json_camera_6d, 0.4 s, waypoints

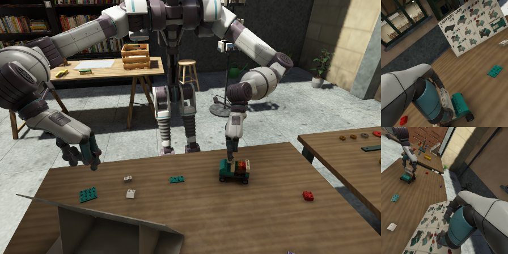R -299 100 624, 0 86 52, 96 13 -23, 26, tips 22 26 153, 22 90 155, 9 54 92. L 170 104 957, 1 86 51, 14 -51 85, 37, tips 21 -19 153, 22 -97 155, 9 -56 79. Base. Camera 723, -1 -86 -52
{"right": {"position": [-0.299, 0.100, 0.624], "rotation": [0.263, -0.498, 0.826, 0.965, 0.132, -0.228], "gripper": 0.026, "thumb": [0.022, 0.026, 0.153], "index": [0.022, 0.090, 0.155], "middle": [0.009, 0.054, 0.092]}, "left": {"position": [0.170, 0.104, 0.957], "rotation": [-0.990, -0.065, 0.125, 0.141, -0.510, 0.849], "gripper": 0.037, "thumb": [0.021, -0.019, 0.153], "index": [0.022, -0.097, 0.155], "middle": [0.009, -0.056, 0.079]}, "base": [0.000, 0.000, 0.000]}

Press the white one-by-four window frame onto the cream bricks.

{"right": {"position": [-0.299, 0.100, 0.624], "rotation": [0.263, -0.498, 0.826, 0.965, 0.132, -0.228], "gripper": 0.025, "thumb": [0.022, 0.026, 0.153], "index": [0.022, 0.090, 0.155], "middle": [0.009, 0.054, 0.092]}, "left": {"position": [0.170, 0.120, 0.968], "rotation": [-0.990, -0.065, 0.125, 0.141, -0.511, 0.848], "gripper": 0.021, "thumb": [0.023, -0.045, 0.148], "index": [0.025, -0.071, 0.150], "middle": [0.009, -0.056, 0.078]}, "base": [0.000, 0.000, 0.000]}
